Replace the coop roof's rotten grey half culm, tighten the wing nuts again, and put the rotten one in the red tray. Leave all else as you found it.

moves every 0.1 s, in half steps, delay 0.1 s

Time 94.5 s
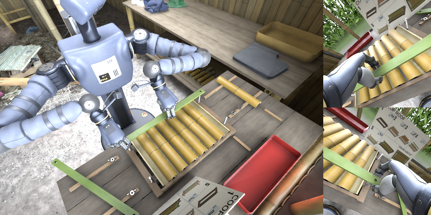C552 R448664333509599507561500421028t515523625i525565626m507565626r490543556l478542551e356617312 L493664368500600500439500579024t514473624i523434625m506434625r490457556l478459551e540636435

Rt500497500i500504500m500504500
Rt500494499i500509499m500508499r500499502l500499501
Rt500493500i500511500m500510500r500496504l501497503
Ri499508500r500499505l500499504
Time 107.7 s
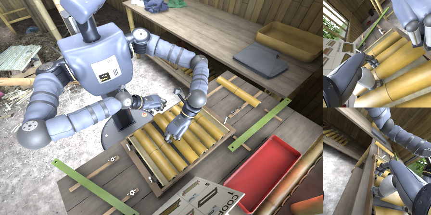C552 R481672382518598510585479547042t514519624i524575625m506575625r490540566l479539560e392613315 L502675345500600499579500561043t515482625i524424625m506424625r490457556l478458551e538644433

R463498471 L546462539492500494500
R460500470 L570470558490498490500
R461500474 L588484572492498494500
R466500477 L593498577
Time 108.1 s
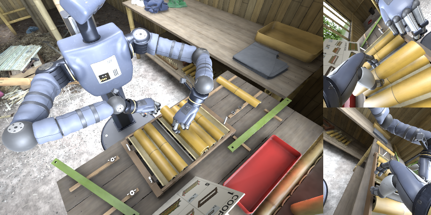C552 R473672376518598510585479548043t515518624i524575625m506575625r490540566l479539560e383611313 L514667354505600493578500562043t515482625i524424626m506424625r490457556l478458551e541640443

R480500486 L593512575e508484582
Re492492500 L585524569
R500500500 L564532549
L540538530
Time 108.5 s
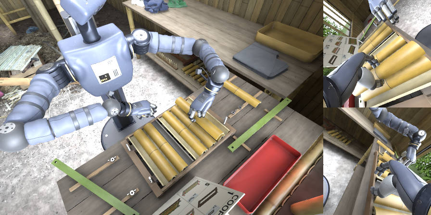C552 R469672374518598510585479549043t515518624i524575625m506575625r490540566l479539560e377610312 L534672371505600492579501562043t515482625i524424625m506424625r490457556l478458551e543638463

L515534513
L503526503
L500514500
L500506500
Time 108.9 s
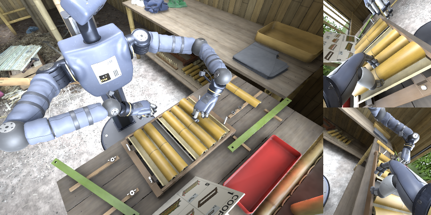C552 R469672374518598510585480548043t515518624i524575625m506575625r490540566l479539560e377610312 L536677372505600493579500562043t515482625i524424626m506424625r490457556l478458551e542639465

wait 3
Lt500491499i499504499m500504499
Lt500499500i500500501m500501500
Lt500501500i500498500m500499500
Lt500502500i500497500m500497500
Lt500503500i500497500m500496500
Lt500503500i500497500
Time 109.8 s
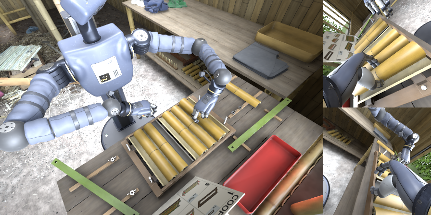C552 R469672374518598510585480548043t515518624i524575625m506575625r490540566l479539560e377610312 L536677373505600493579500562047t514484625i524422626m506422626r490457556l478458551e542639465

Lt500503500i500499500r500501502l500501501
Lt500501500r500501504l501502503
Ll501502506
Lr500501506l500500504
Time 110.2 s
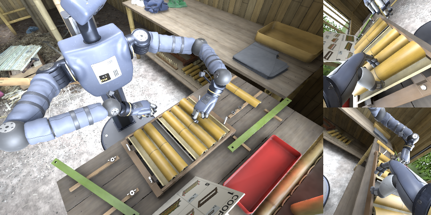C552 R469672374518598510585480548043t515518624i524575625m506575625r490540566l479539560e377610312 L536678373505600493579500562053t514487625i524419626m506419626r490458558l478459552e542639465

Ll500500502
Lr500501505l500500502
Lr500500502
Lr500500502
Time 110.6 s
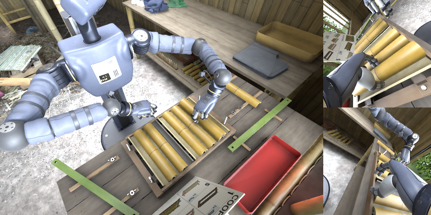C552 R469672374518598510585480548043t515518624i524575625m506575625r490540566l479539560e377610312 L536678373505600493579500562053t514487625i524419626m506419626r490460564l478460557e542639465

L500498500t501500500m500501500l501501502
L498484498t501494499i500503499m500503499r500501500l501501501
L492468494t500498500i500502500m500502500r500500501
L470466478t500492499i500504499m500504499r500500499
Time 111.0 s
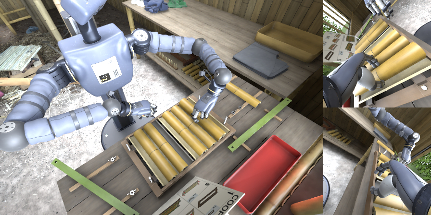C552 R469672374518598510585480548043t515518624i524575625m506575625r490540566l479539560e377610312 L535674372505600493579500562047t515484624i523422625m506422625r490460566l479461559e542639464

L448472459502502502500t500501500i500499500m500499500r500499500
L425482441505502503500t500502500i500499500m500499500l500500501
R500502498500502500500 L414488429505500503500t500503500e496504421
R503504493500510498500 L407494425503500503500e492504418
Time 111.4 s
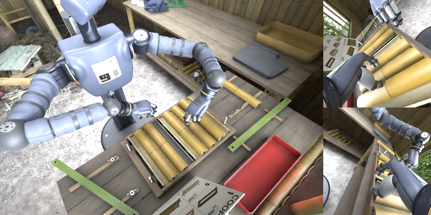C552 R469672374518598510585480548043t515518624i524575625m506575625r490540566l479539560e377610312 L523670362504600495579500561048t515484624i524421625m506421625r490459566l479461560e543640455

R504506489502520498500 L408498427503500503500
R507510486501528496500 L406504427503500503500
R511510483501532494500 L410506426503500503500
R511510483503532493500 L418512435503500503500
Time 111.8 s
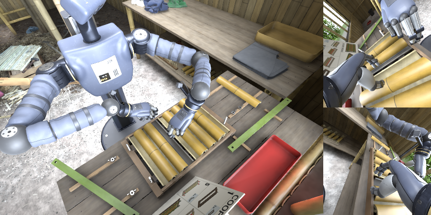C552 R471673371521597507591477534043t515518624i524575625m506575625r490540566l479539560e375615312 L503670346501600498579500561049t515485624i524421625m506421625r490459566l479461560e540641437

R509510484503530495500 L430516446502500502500
R509512486500520498500 L453522465
R511514485 L475526481
R513510485500502500500 L492528494
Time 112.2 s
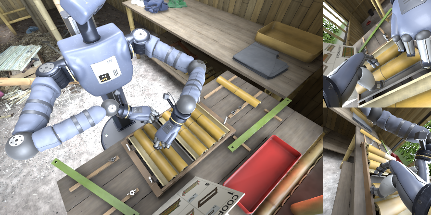C552 R473676367525597504595475517043t515518624i524575625m506575625r490540566l479539560e374625312 L490674336501600500579499561049t515485624i524421625m506421625r490459566l479461560e534644422

R511502487 L498526498500500502500
R506492490 L500516500
R503486495
R502482498t497502500
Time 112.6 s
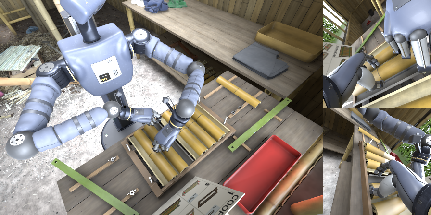C552 R475675365525597505595475516044t518516624i524575625m506575625r490540566l479539560e375625312 L490678336500600500579500561049t515485624i524421625m506422625r490459566l479461560e533646422

R502480498t496502500
R502480498t496503500e502476500
R500482498t495503500 Lm500499501e503496503
R500488500t495503500
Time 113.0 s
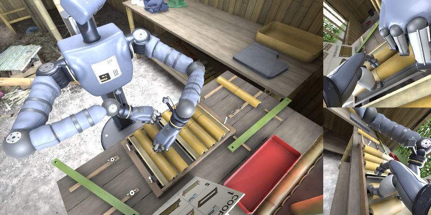C552 R475671365525597505595475516044t517517625i524575625m506575625r490540566l479539560e375621312 L490678336500600500579500561049t515485624i524421625m506422625r490459566l479461560e533646422

hold
R502498498 Lm500499500
Rt496503499
Lt500496500i500504500m500504500
Lt500495500i500505500m500505500
Lt500495500i500505500m500505500
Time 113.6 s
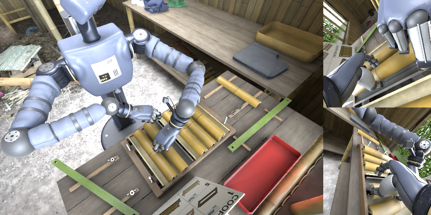C552 R475671365525597505595475516043t516518624i524575625m506575625r490540566l479539560e375620312 L490678336500600500579500561047t515485624i523422625m506422625r490459566l479461560e533646422

Rt495503500 Lt500496500i500501500m500502499l500500499
Lt501489498i500504499m500504498r500500498l500500498
Lt501483497i499507499m500507498r500500497l501500497
Rt495503499 Lt501482497i499508499m500508498r500500497
Lt501482497i499509499m499509498r500500497l501499497
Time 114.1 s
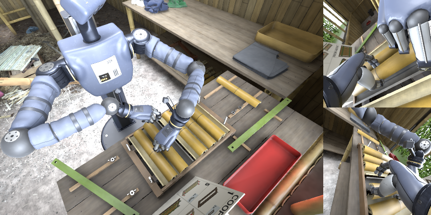C552 R475671365525597505595475516043t515517625i524575625m506575625r490540566l479539560e375620312 L490678336500600500579500561043t515482624i524424625m507424625r490459564l479461557e533646422

Lr500500497
Lr500500497l500500498
Lm500509498r500500497l500500498
R502500498498498498500
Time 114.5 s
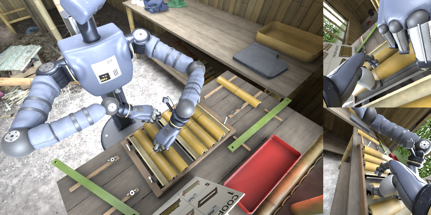C552 R475671365525597505595475516043t515518625i524575625m506575625r490540566l479539560e375620312 L490678336500600500579500561043t515482624i523424625m506424625r490459560l479460555e533646422

R495500505498488500500 Lr500499497l500499498
R489502515498476502500
R485504524499468504500t497503499
R482504529499464506500t500501500 L500498500r499499499l500499499
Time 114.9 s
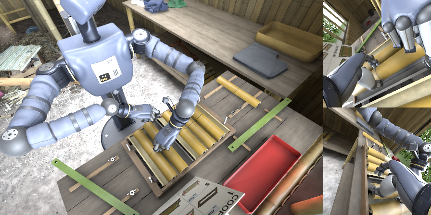C552 R473671368523597506593476527041t511520624i524575625m506575625r490540566l479539560e374618312 L490679336500600500579500561043t515482624i524424625m506425625r490459557l479459552e533646422

R482502529499466504500t503498500 L502484500
R487502523498472502500t504497501 L502468502
R503500522498484502500 L508458506498500498500
R519500520 L518458516495500495500
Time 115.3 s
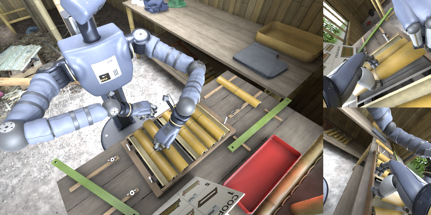C552 R470672374518598510585479548042t514518624i524575625m506575625r490540566l479539560e378609313 L490673336500600500579500561043t515482624i524424625m506425625r490458557l478459551e534643422

R528500522e538496506 L543462537490500494500
R525500521 L570474558490498494500r500499499
R516500515 L584496571495500495500
R505500505 L581516568e524496587
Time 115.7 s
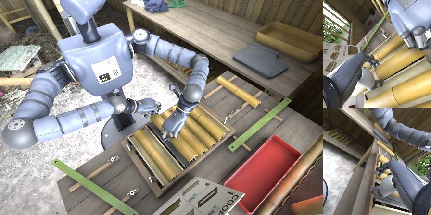C552 R475672378518598510585480549043t515518625i524575625m506575625r490540566l479539560e384609314 L501668345504600494579500562043t515482624i524424625m506425625r490457556l478459551e538641431

L560534548
L535540527
L515538511
L505528503
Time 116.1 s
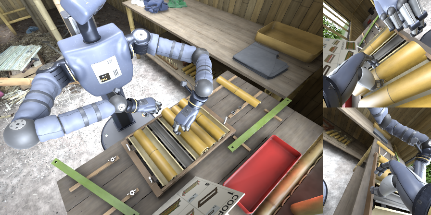C552 R475672378518598510585480548043t515518625i524575625m506575625r490540566l479539560e385609314 L513675354505600494579500561043t515482624i524424625m506425625r490457556l478459551e541642445

L500514502
L498504500
hold
hold
L500502500t501487498i499507499m500506499
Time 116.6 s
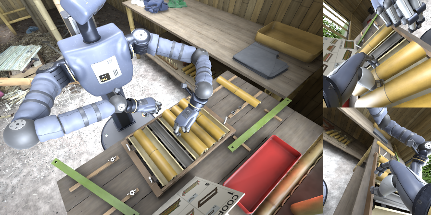C552 R475672378518598510585479548043t515518625i524575625m506575625r490540566l479539560e385609314 L513677354505600494579500561043t515482624i523424625m506425625r490457556l478459551e541643446

Lt500496500i500502500m500502500
Lt500501500i500499500m500499500
Lt500502500i500498500m500498500
Lt500503500i500497500m500497500
Lt500503500i500497500m500497500
hold
Lr500501502l500501502
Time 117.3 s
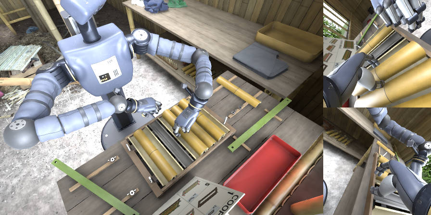C552 R475672378518598510585479548043t515518625i524575625m506575625r490540566l479539560e385609314 L513678354505600494579500561051t515487624i523420626m506420626r490457556l478459551e541644446

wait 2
Lr500500502l501500502
hold
L500498500
Lr500501501
Lr500501501l500501501
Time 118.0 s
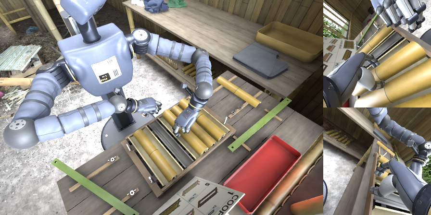C552 R475672378518598510585479548043t515518625i524575625m506575625r490540566l479539560e385609314 L513677354505600494579500561052t515487624i523420626m506420626r490459560l478459555e541643446

Lr500501503l500500502
Lr500501503l500500502
R502498500t500499500i500501500m500501500 L498496500t500503500i500497500m500496500r500501503l500500502
R506498490503508495500 L498480498r500500502l500500502
R510500481504518489500i500502500m500502500 L493464495498500498500r500500502
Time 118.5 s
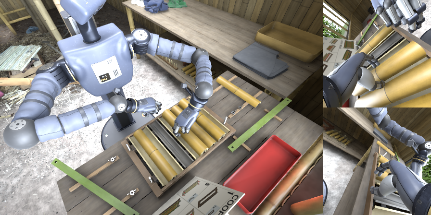C552 R475672378518598510585480548043t515518625i524575625m506576625r490540566l479539560e385609314 L513677354505600494579500561053t515488624i524419626m506419626r490460563l478460557e541643446

R513500475505526485500t500499500 L469458480495500497500i500499500r500500502
R514498472506530482500t500498500i500502500m500502500 L445464463493500495500l501501501
R516500472506532482500 L429480450492500494500
R518504471506532482500 L427498449492500494500
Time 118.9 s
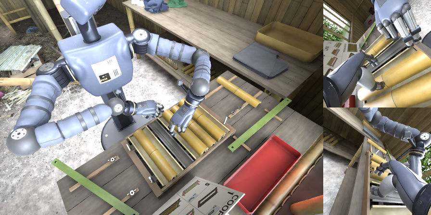C552 R478671373529595510589469532046t515516625i524577625m506578625r490540566l479539560e379621312 L507669350507599491579500561058t514490624i524417626m506416626r490460566l478460559e541642441

R515510476505526485500 L445514463493500495500
R512518481502518489500 L468522478e492506481
R508526490501510494500 L486528493
R505532495 L496528499
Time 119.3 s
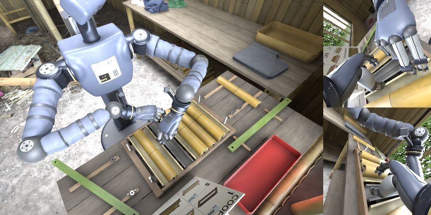C552 R482674367541591506590458513048t515515625i524578625m506579625r490540566l479539560e375638314 L495672341510599487579500561058t514490624i524417626m506416626r490460566l479461559e538643432

R502526498 L498520500
R500514498
R500508500
R500510500
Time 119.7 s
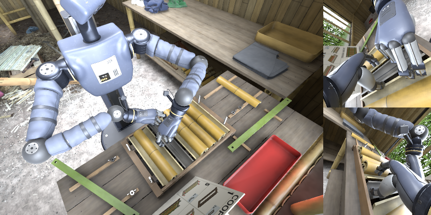C552 R483678367542591506590458512047t515516625i524578625m506579625r490540566l479539560e375641314 L494675341510599486579500561058t514490624i524417626m506416626r490460566l479461559e537645432

R500512500t500498500
R502510500 L502500500
hold
R502508500
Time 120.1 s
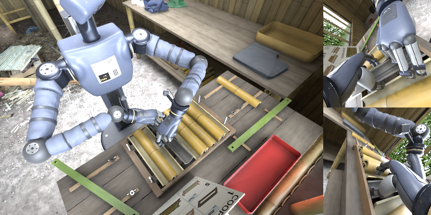C552 R483679367542591506590458512047t515516624i524578625m506579625r490540566l479539560e375642314 L494675341510599486579500561058t514490624i524417626m506416626r490460566l479461559e537645432

Rt501497500
hold
Rt501496500
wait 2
Rt501496501 L500502500
Rt501495501 L500506500
hold
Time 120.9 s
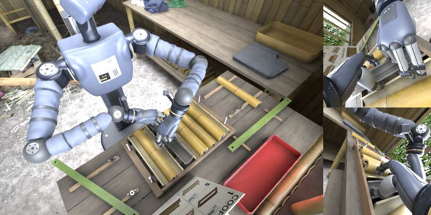C552 R483679367542591505590458512047t515516624i524578625m506579625r490540566l479539560e375642314 L494675341510599486579500561058t514490624i524417626m506416626r490460566l479461559e537645432

hold
hold
Lt501495500i500505500m500505500
Rt502494501
Rt502494500 Lt500495500i500505500m500505500
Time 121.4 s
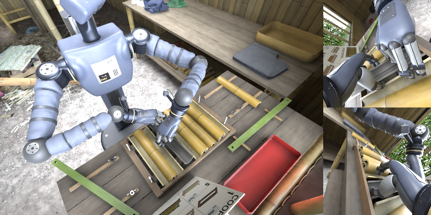C552 R483679367542591505590458513047t515516624i524578625m506579625r490540566l479539560e375642314 L494676341510599486579500561051t515487624i524421626m506420626r490460566l479461559e537645433

Lt500496500i500505500m500506500
Lt500501500i500505500m500506500
Rt502494501 Lt500501500i500501500m500501500
Lt500493499i500503499m500502499r500500499
Rt501493501 Lt501485498i500505499m500505498r500500497l500500498
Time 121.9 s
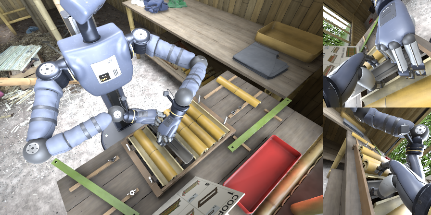C552 R483679367542591505590458513048t515516624i524578625m506579625r490540566l479539560e375642314 L494676341510599486579500561048t515487624i524424626m506424626r490460566l479461559e537645433

Lt501481497i499508499m500508498
Li499508499r500500497l501500497
Lt501482497i499510498m499509497r500500497
Rt502493500 Lr500500497l501499498
Lm500509498r500500497l500500498
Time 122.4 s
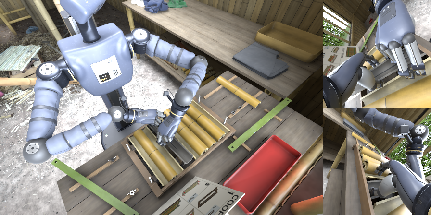C552 R483679367542591505590458513048t515516625i524578625m506579625r490540566l479539560e375642314 L494676341510599486579500561044t515484624i524425625m506424625r490460562l479461556e537645433

Rt502492500
Li499509499r500499497l500500498
hold
R500500500t501491500i500501500m500501500
R500482500 Lr500499499l500499498
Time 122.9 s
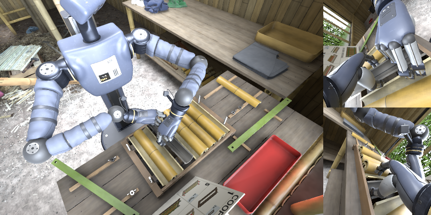C552 R483679367542591506590458512050t516514624i524578625m506579625r490540566l479539560e375642314 L494676341510599486579500561044t515484624i524425625m507425625r490460558l479460553e537645433

R498454500500502500500t501492500i500502500m500501500e506458490
R496430499500504502500t500501500m500501500e508440488
R491416498499508506500t499504500i500502500m500502500 L500488500r499499499l500499499
R487408495500514510500t499505500 L500470500
